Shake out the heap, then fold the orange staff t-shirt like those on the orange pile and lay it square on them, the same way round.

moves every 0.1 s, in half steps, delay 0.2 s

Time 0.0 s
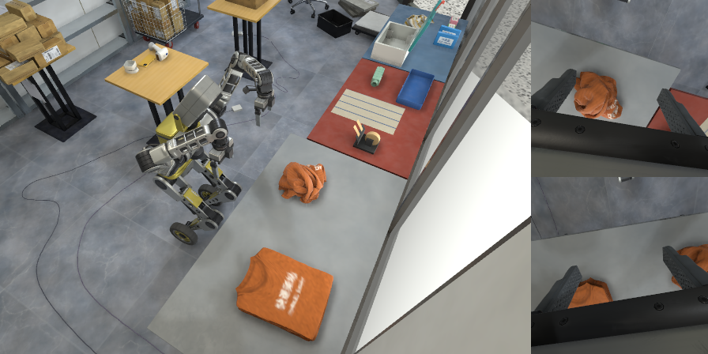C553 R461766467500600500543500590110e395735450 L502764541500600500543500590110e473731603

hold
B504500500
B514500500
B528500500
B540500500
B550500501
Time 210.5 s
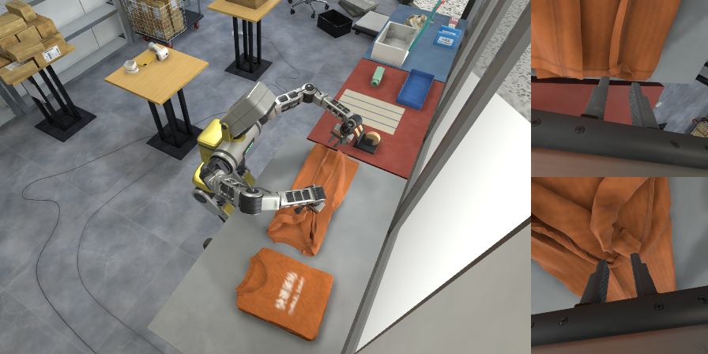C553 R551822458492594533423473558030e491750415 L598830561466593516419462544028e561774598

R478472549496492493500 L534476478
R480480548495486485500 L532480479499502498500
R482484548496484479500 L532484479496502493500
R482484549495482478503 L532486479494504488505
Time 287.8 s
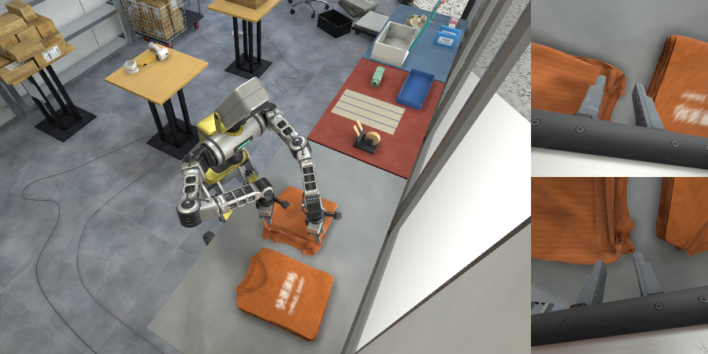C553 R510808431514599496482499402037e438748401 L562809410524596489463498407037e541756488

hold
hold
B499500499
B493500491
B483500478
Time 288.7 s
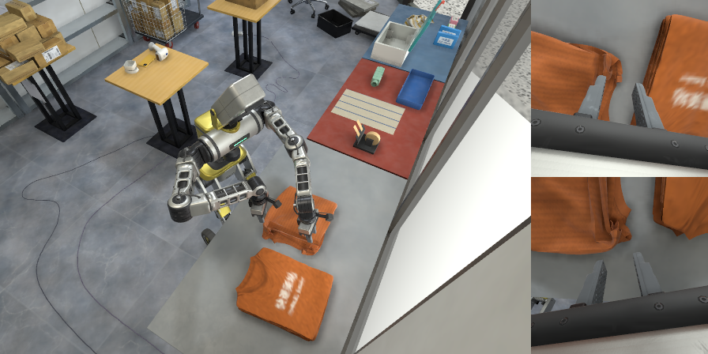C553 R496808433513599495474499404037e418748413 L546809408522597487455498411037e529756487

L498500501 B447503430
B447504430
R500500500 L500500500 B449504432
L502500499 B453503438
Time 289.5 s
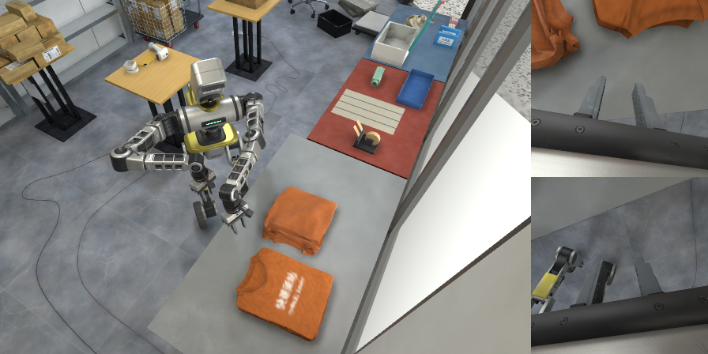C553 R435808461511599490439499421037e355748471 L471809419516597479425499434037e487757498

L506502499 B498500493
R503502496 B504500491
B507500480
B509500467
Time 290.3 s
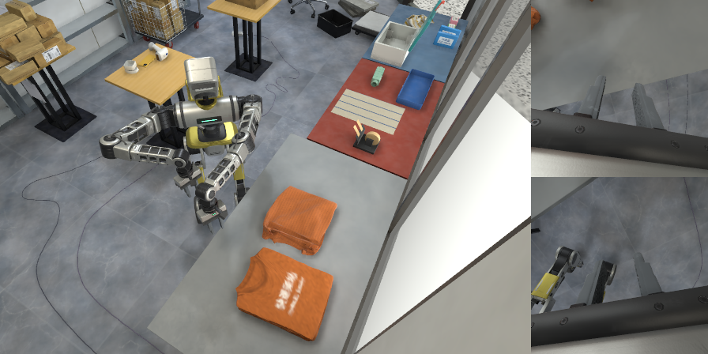C553 R419808462509599489427499432037e341748482 L448809414512597477415498447037e475756487

R498500501 L500500500 B519499429
B520499426
B520498424
B520498424
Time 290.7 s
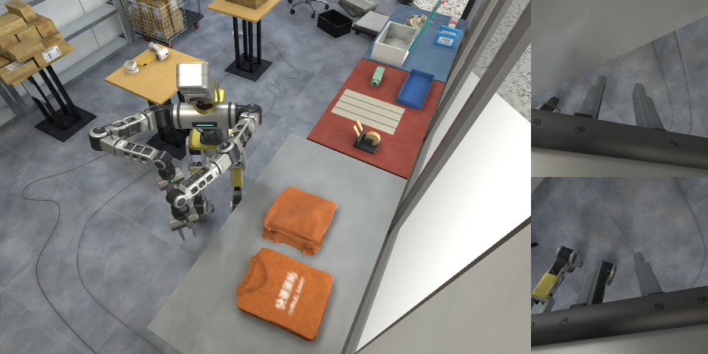C553 R398808459506599487414499448037e326749495 L417809406507597475406498466037e458757471

L498500501 B520499425
B519499428
B517499433
B516499440
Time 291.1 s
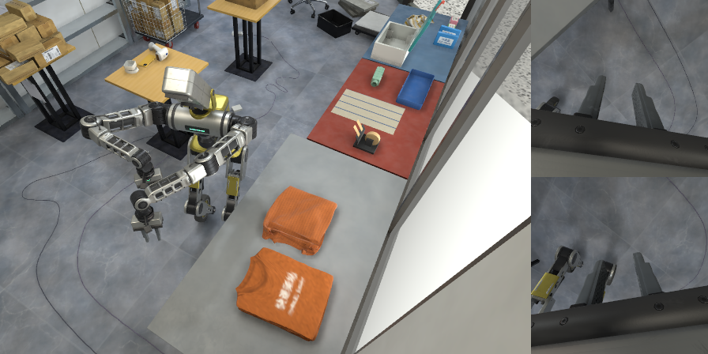C553 R374808461503599486405499470037e313749513 L380809405501597474401499489037e436757459

B514499447
R502500499 B512499455
L502498499 B509500465
B506500476
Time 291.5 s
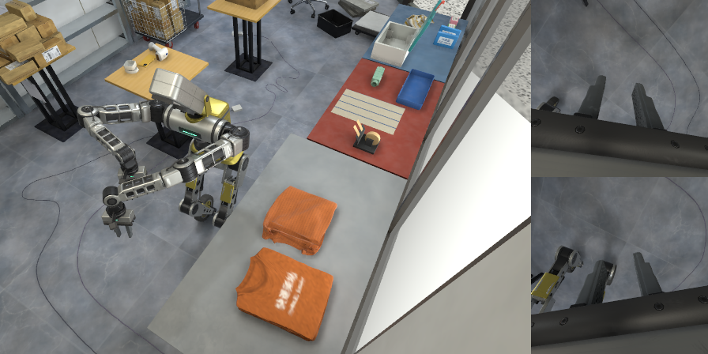C553 R357808466501599486401499487037e306749527 L353809410497597474400499507037e418757454

R502500499 B503500487
R502500499 L502500499 B503500496
B510500500
B521500501
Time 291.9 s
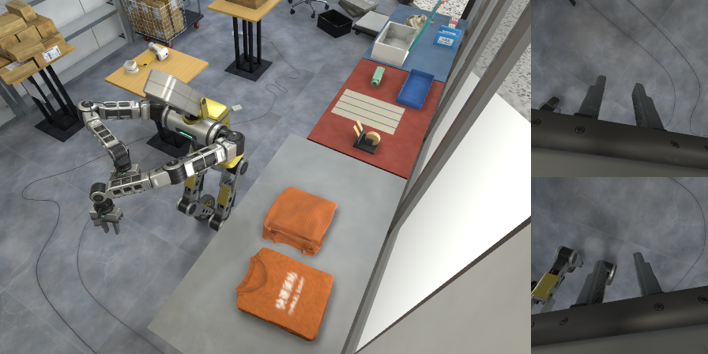C553 R351808468500599486400499494037e305749531 L343809413495597474401499513037e414756452

B532500500
B542500500
B551500500
B557500500
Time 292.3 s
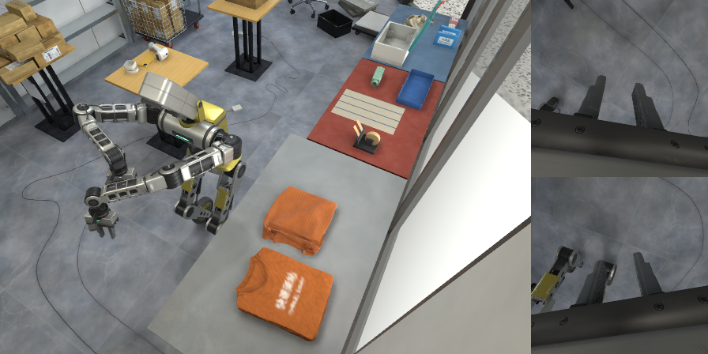C553 R346808459499599486400499494037e299748519 L339809403495597474401498513037e408756440

L499502498 B561500500
B563500500
B564500500
B562500500
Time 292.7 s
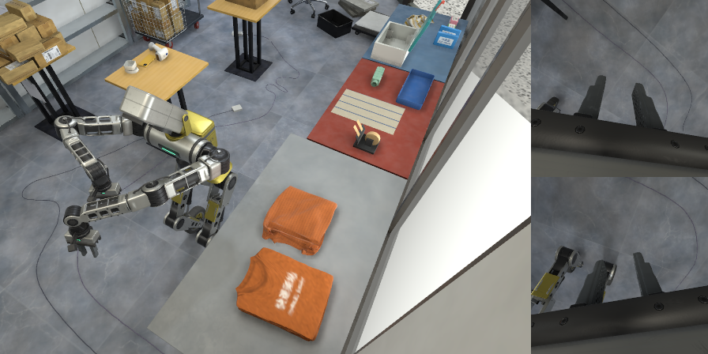C553 R333808437500599486400499494037e285748496 L326809381495597474401498513037e394756417

B558500500
B552500500
B545500500
B536500500
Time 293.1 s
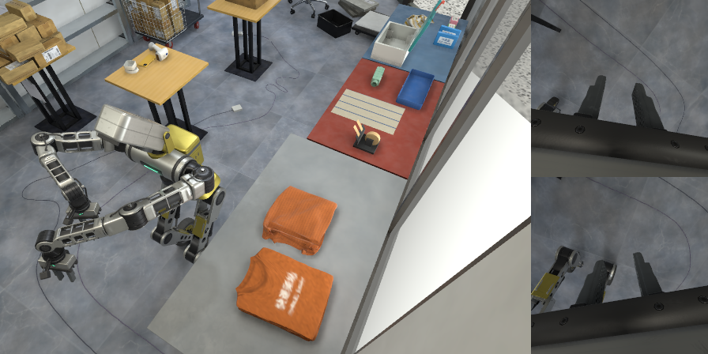C553 R320808413500599486400499494037e272748473 L312809357495597475401498513037e381756394

B526500500
B514500500
B504500501
B500500505
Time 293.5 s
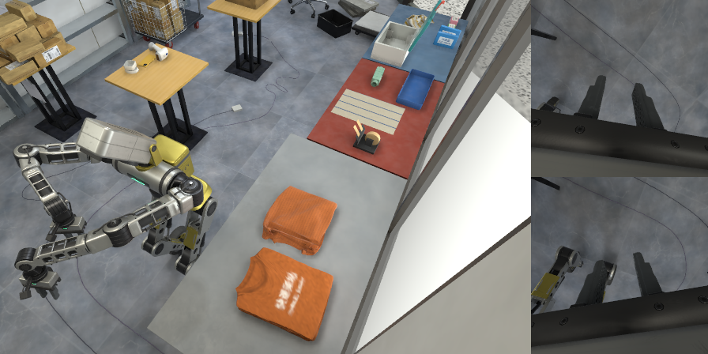C553 R312808400500599486400499494037e266748463 L305809344495597475401498513037e375756384

B501500511
B504500518
B505500525
R501500497 L502500499 B506500532
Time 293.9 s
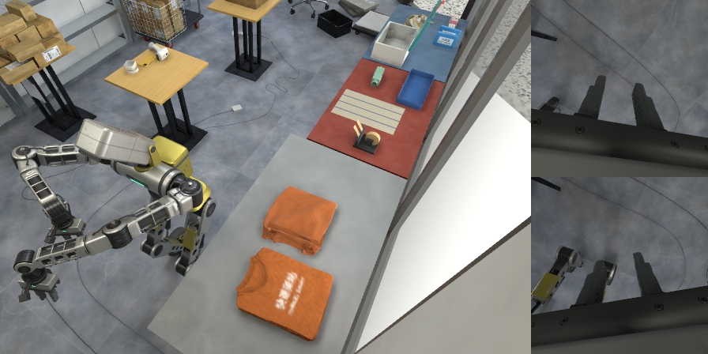C553 R314808398500599486400499491037e266748458 L308809342496597474401498511037e378756383

L502500499 B507500538
B508500544
B508501549
L502500499 B509501554
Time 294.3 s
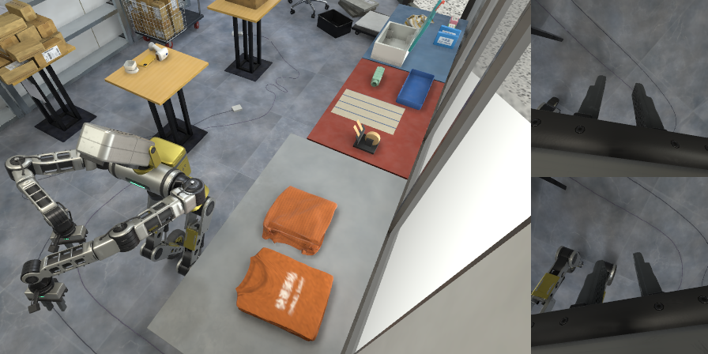C553 R321808388501599486402499481037e267748441 L321809332498597474400498500037e387756379

B510501559
L502500499500498500500 B511500564
B512500568
B512501572
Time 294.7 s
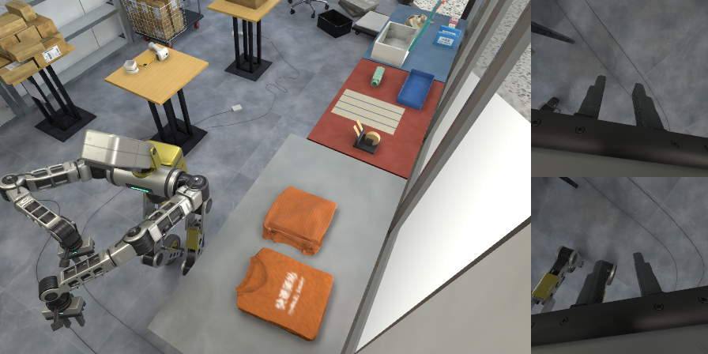C553 R335808373504599487407499464037e273748416 L345809318503597474402498483037e402756377

R502500499 B512501575
B513501577
B514501579
R500500500 B514501581
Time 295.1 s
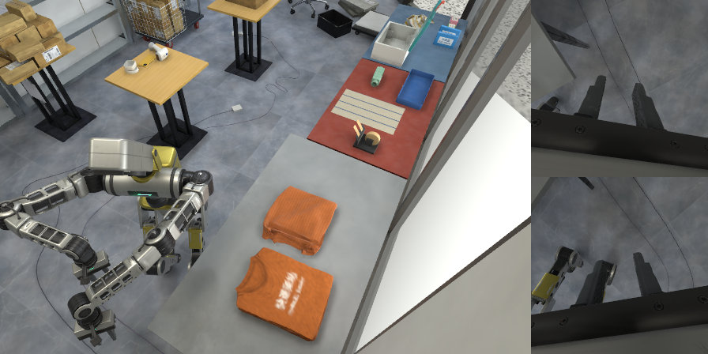C553 R356808359507599488417499444037e287748386 L378809307509597475408498460037e421756377

R501500502500498500500 B513501582
B513501582
B514501582
B514501582
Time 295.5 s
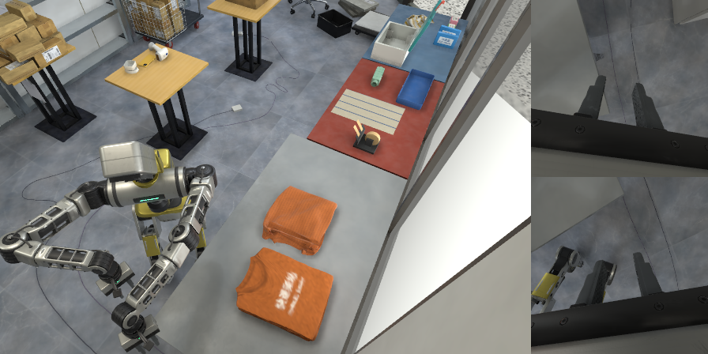C553 R383808349510599490435499424037e309748357 L417809304515597478421498439037e442756383

B514501580
B513501578
B513501576
B512501573
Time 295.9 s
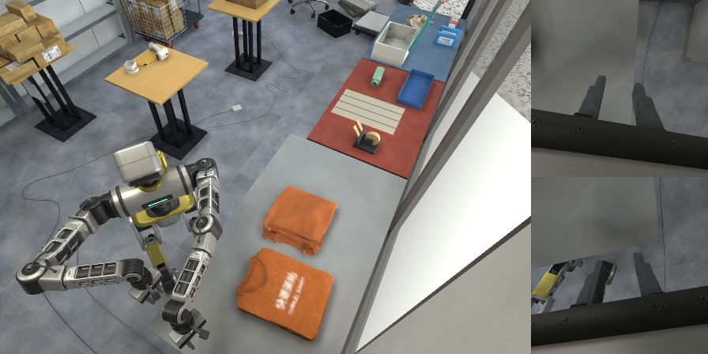C553 R412808346512599493456499410037e338748336 L456809311519597483439498421037e460756393

B512501570
B511501566
B510501561
B509500556
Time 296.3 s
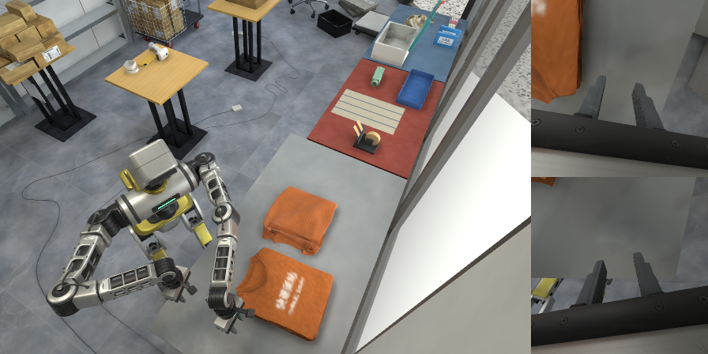C553 R437808349513599496477499403037e367748323 L488809326523597488458498409037e473756406

B509500552
R499500498 B508500546
L499500498 B507500540
B506500534
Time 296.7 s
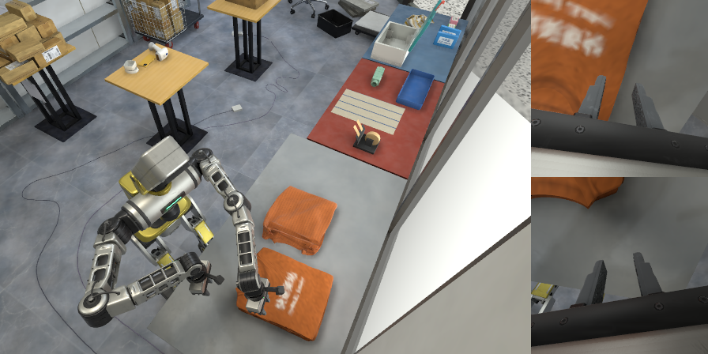C553 R455808356514599498494499400037e389748318 L510809341525597492474498403037e481756417

L497500499 B504500528
R500500500500502500500 B503500522
B503500515
R499500498 L499500498500502500500 B502500508
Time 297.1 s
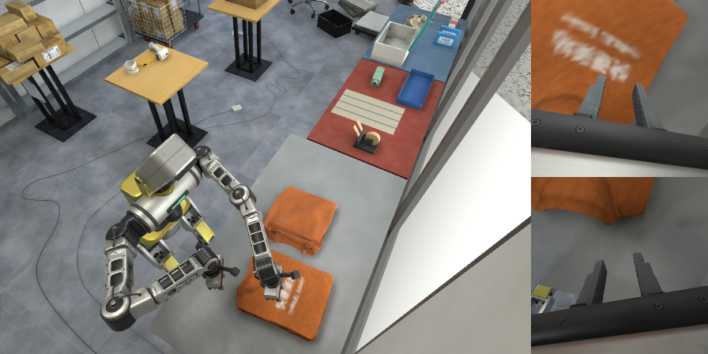C553 R465808361514599499504499400037e402749317 L521809351525597494484498401037e484756423

R499500498
hold
hold
hold
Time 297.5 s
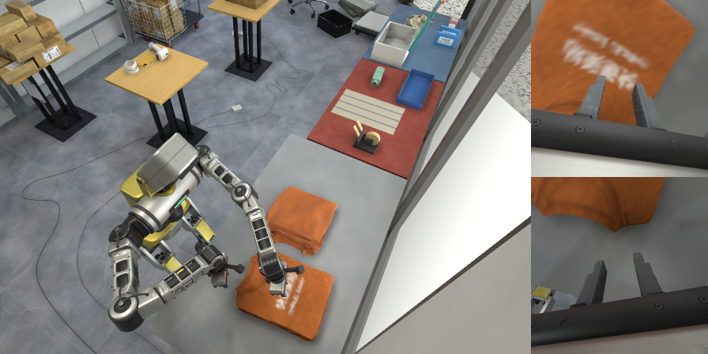C553 R467808362514599499505499400037e404748316 L523809353525597494485498401037e484756424

R508500512500502500503 L507500510500502500503
R518500527503506501506 L515500521500504500506
R528502542504508500500 L526500534500508500500
R535502552504510500504 L531502543500510500505
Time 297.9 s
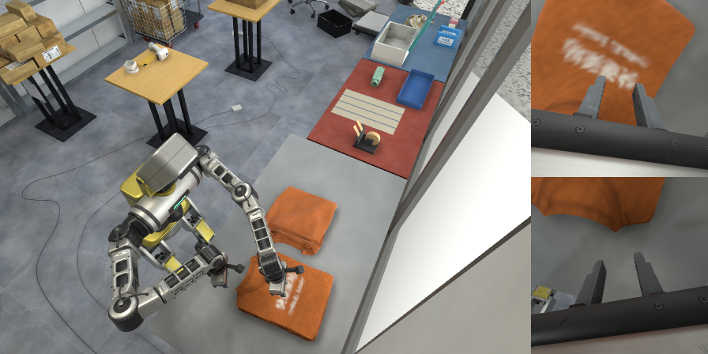C553 R468808364514599499504499400043e407748318 L524809355525597494484498401043e487755427

R540504561505514502500 L537502551500512500500
R545506567507516501504 L540504556500512500504
R547506570507514501500 L540506556500512500500
R544508569507514501504 L539506554500514500504
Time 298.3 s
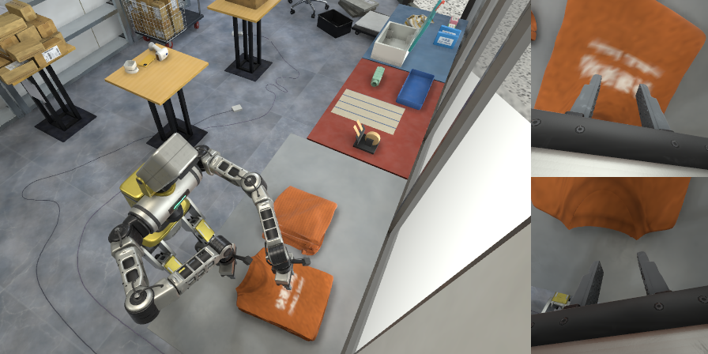C553 R477809376513599502494503400051e420748325 L531809365525596492476498403052e497753440

R543510568506514499500e555498551 L539506554503514501500
R543510568506514499504 L537508555501512502504
R544508569507516501500 L537510555500512500500
R542510570507516501504 L537510555502514499504
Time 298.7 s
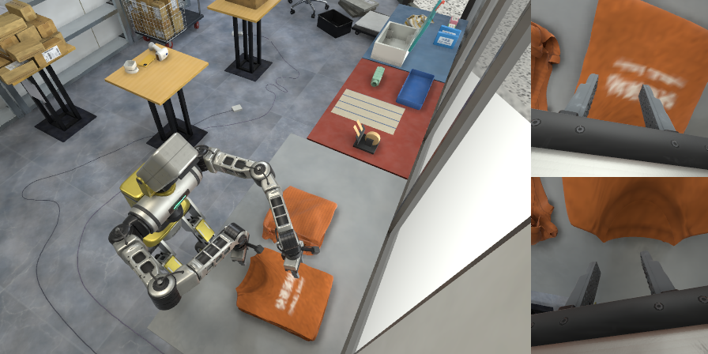C553 R487811391513599506483508402059e433748336 L540811377524597490466499406060e503753452

R542512569507514501500 L536512553502512499500
R540514570507512501505 L534514554502510499504
R540516570508512503500 L534520554502512499500
R539520568508512503504 L534524554502512499505
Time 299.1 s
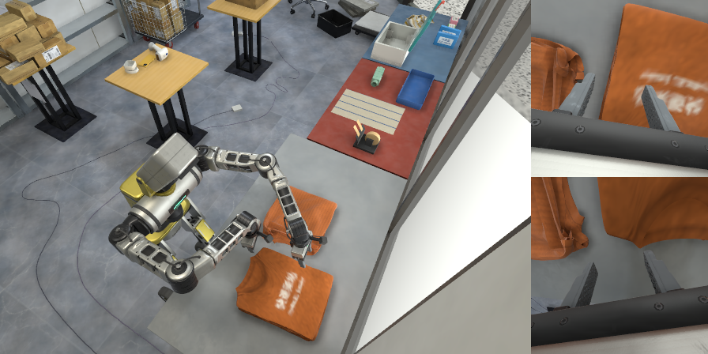C553 R496813406512599509472513405068e443751349 L548813389524597489458500409068e507754463

R539524568508510503500 L534528554504510498500
R539526568509510504503 L533530551504510498500
R533524560508510503500 L529528544502510499500
R527522549505508502500 L524526539502508499504
